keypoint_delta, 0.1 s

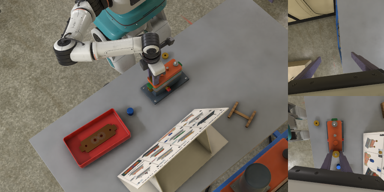R -48 1523 814, 0 100 0, 46 0 -89, 27. L 511 1503 1215, 0 100 0, -76 0 -65, 128. Base. Camera 2562, -5 90 43, 100 6 0

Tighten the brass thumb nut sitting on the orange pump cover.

R500501500512500477487500523 L500500500 B500500500
